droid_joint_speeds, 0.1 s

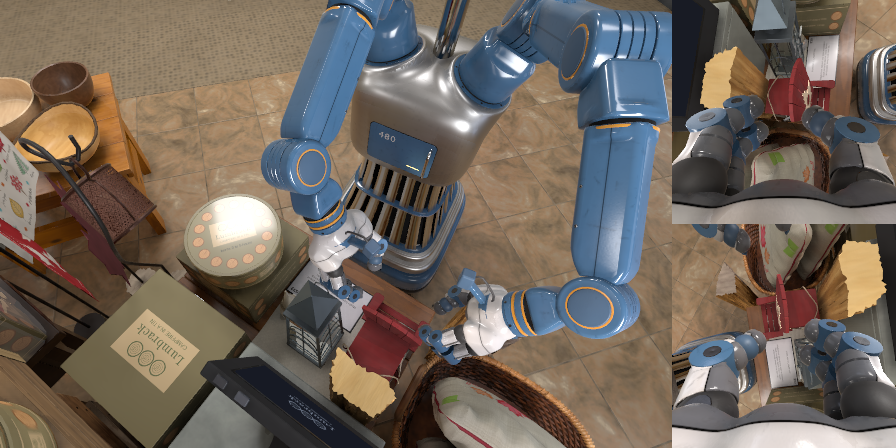R joints -31 68 -35 59 52 61 8, 615 93 355, 6 54 -84, 95 -28 -11, 34, tips 0 -29 116, 15 28 117, -15 28 118. L joints 5 56 -28 63 48 69 -43, 618 240 331, 18 -62 -76, -98 -7 -18, 34, tips 0 29 116, 15 -28 117, -15 -28 117. Torso joints 29. Camera 863 170 915, -47 -24 -85, -48 87 2

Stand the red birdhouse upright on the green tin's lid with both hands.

[0.05, 0.47, -0.05, -0.53, -0.15, -0.01, 0.01, 0.70, 0.000, 0.000, 0.000, 0.000, 0.000, 0.000, 0.000, 0.000, 0.000, 0.17, 0.38, 0.04, -0.39, 0.13, 0.03, 0.24, 0.70, 0.000, 0.000, 0.000, 0.000, 0.000, 0.000, 0.000, 0.000, 0.000, -0.003]
